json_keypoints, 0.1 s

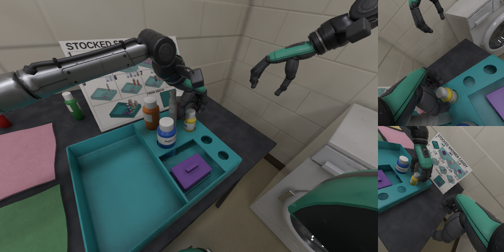R 425 -444 216, 0 0 -100, 84 54 0, 57, tips 15 11 124, 21 82 126, 4 83 125, -13 83 121, -28 85 109. L 481 -220 127, 0 0 -100, -25 97 0, 48, tips 15 -15 125, 21 -78 126, 4 -79 126, -12 -79 122, -27 -80 109. Base. Head -26 32. Camera 177 -39 397, 63 -37 -68, -42 -90 10
{"right": {"points": [424.7, -444.7, 335.7, 392.6, -464.9, 215.6, 457.3, -423.7, 215.8], "thumb": [15.0, 10.8, 124.5], "index": [20.9, 82.4, 125.5], "middle": [4.1, 82.8, 125.2], "ring": [-12.5, 82.8, 121.4], "little": [-27.6, 84.5, 109.5]}, "left": {"points": [480.4, -220.0, 247.2, 472.0, -187.0, 127.2, 489.3, -252.9, 127.2], "thumb": [15.3, -15.2, 124.5], "index": [21.4, -78.0, 125.6], "middle": [4.0, -78.7, 125.6], "ring": [-12.4, -78.8, 121.7], "little": [-27.3, -80.4, 109.2]}, "base": [0.0, 0.0, 0.000], "head": [-0.450, 0.551]}

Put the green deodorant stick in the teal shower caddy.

{"right": {"points": [424.6, -444.7, 335.8, 392.3, -465.0, 215.7, 457.3, -423.6, 215.9], "thumb": [15.2, 10.3, 124.5], "middle": [4.1, 83.3, 125.1], "ring": [-12.5, 82.9, 121.2], "little": [-27.0, 84.7, 109.4]}, "left": {"points": [477.5, -220.3, 289.3, 469.0, -187.3, 169.3, 486.6, -253.4, 169.4], "thumb": [15.4, -15.2, 124.6], "index": [21.4, -78.9, 125.6], "middle": [4.0, -78.8, 125.6], "ring": [-12.3, -78.9, 121.7], "little": [-27.3, -80.6, 109.2]}, "base": [0.1, -0.2, 0.000], "head": [-0.448, 0.551]}
